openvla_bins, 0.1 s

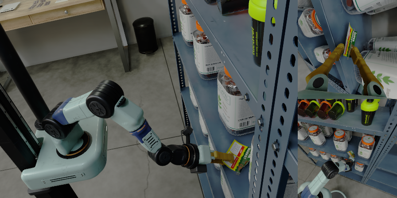R 227 179 792, 88 16 44, 47 -36 -81, 20. Camera 1574, -18 -76 -62

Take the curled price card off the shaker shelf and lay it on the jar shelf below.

117 129 124 128 128 128 51
